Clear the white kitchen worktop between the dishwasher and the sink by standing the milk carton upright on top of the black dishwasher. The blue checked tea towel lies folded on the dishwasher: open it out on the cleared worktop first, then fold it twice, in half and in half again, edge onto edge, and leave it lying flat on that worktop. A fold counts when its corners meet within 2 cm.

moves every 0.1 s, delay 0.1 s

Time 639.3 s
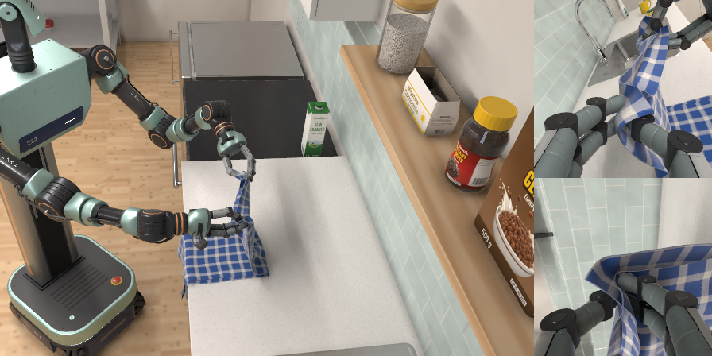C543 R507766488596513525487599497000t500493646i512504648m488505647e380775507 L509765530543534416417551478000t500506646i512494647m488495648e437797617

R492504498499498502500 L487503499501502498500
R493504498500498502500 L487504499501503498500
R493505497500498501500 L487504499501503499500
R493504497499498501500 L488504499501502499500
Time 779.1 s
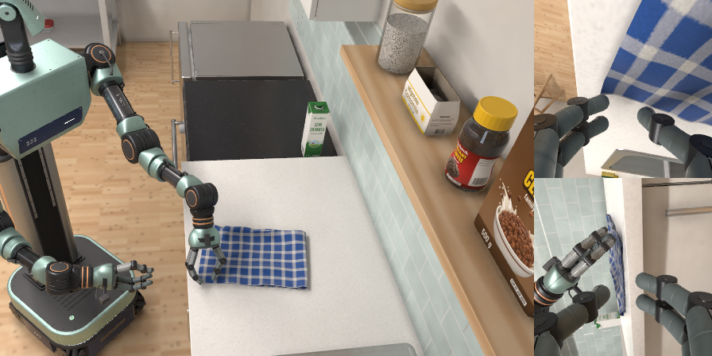C543 R443817477597514522485599500024t500479645i512520646m488520647e323816512 L486815477512582444594509532027t500522646i512479647m488479647e426774569

L498502501
L498501501
L498501501
L498501501
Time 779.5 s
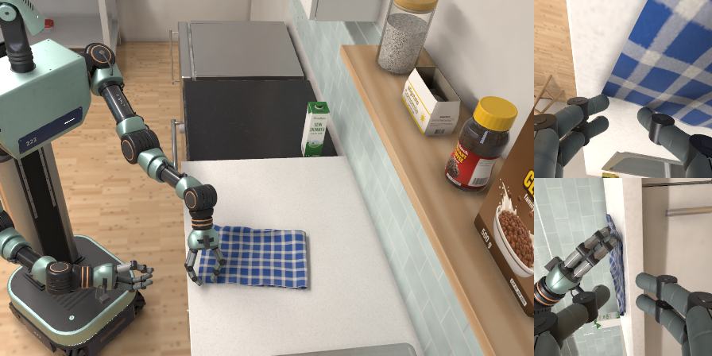C543 R443817477597514522485599500024t500479645i512520646m488520647e323816512 L485816477512582444594509532027t500522646i512479647m488479647e425775569

L498501501
L498500500
L497500501
L497500501500498501500
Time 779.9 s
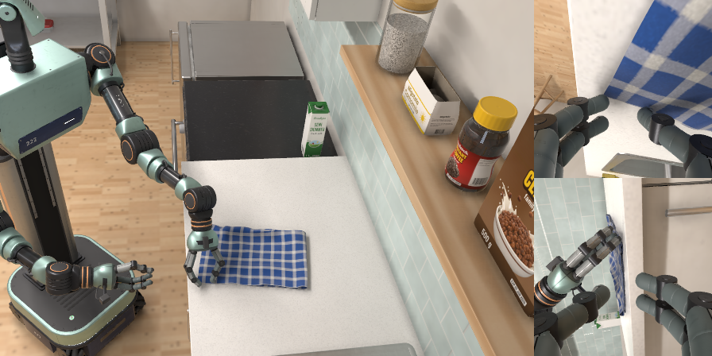C543 R443817477597514522485599500024t500479645i512520646m488520647e323816512 L485817477512582444594509532027t500522646i512479647m488479647e425775569

L498501501499497502500
L498500501499498501500
L498500502500498501500
L498500502500498502500
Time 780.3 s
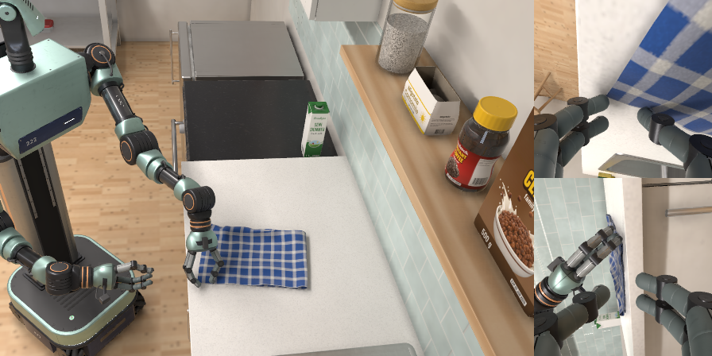C543 R443817477597514522485599500024t500479645i512520646m488520647e323816512 L484818477512582444593511535027t500522646i512479647m488479647e424776569

hold
hold
L499501502500502499500
L499500502500504498500t500500499
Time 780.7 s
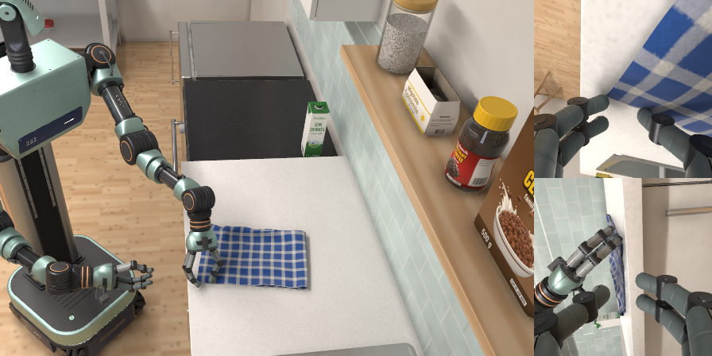C543 R443817477597514522485599500024t500479645i512520646m488520647e323816512 L484818477512582444592512536026t500522646i512479647m488479647e424776569

L498500503500505498500
L499500503501505498500
hold
hold
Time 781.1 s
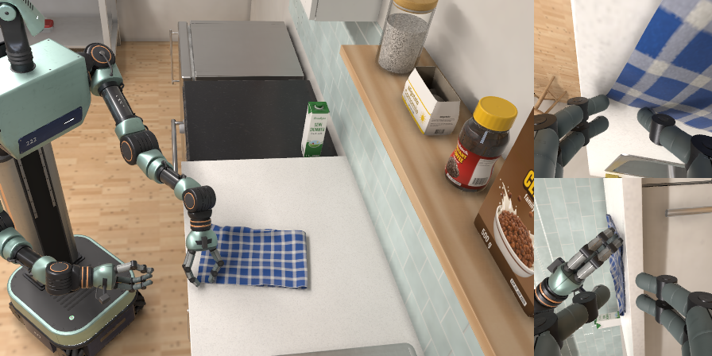C543 R443817477597514522485599500024t500479645i512520646m488520647e323816512 L484818477510582444595509530026t500522645i512479647m488479647e424776570

L501501503500499501500t500497501i500504500m500504500
L502501503500498501500t500497499i500503499m500504499
Lt500491497i500509497m500509497
L502500502500499500500t500485494i500515495m500513495
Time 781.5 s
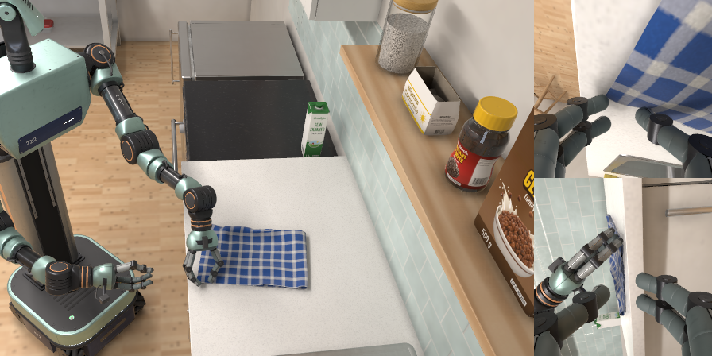C543 R443817477597514522485599500024t500479645i512520646m488520647e323816512 L484818477510582444594510531022t500520645i512479646m488482646e425776570

Lt500486495i500514496m500512496
hold
Lt500497500i500504500m500503500
Lt500502503i500500502m500499502
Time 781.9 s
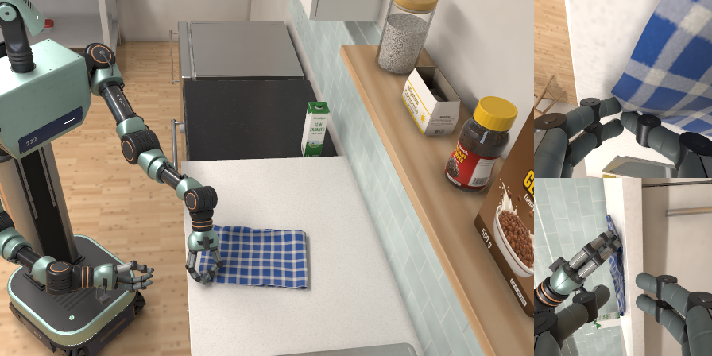C543 R443817477597514522485599500024t500479645i512520646m488520647e323816512 L485818478510582444594510532000t500506640i512492643m488494642e425776570

Lt500507504i500496503m500495503
hold
Lt500504502i500498502m500498502
L499500501
Li500498501
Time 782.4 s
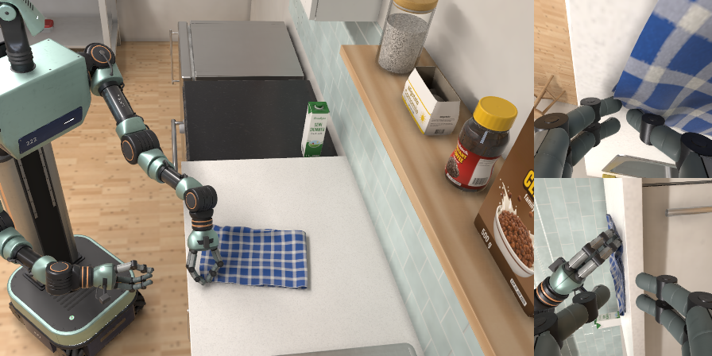C543 R443817477597514522485599500024t500479645i512520646m488520647e323816512 L485818478510582444594510532005t500513644i512491645m488490646e425776570

L499500501m500499500
L499498501m500499500
L499496501
L499492501t500501500i500498501
L499489502t500501501
L499489502t500506501i500493501m500493501
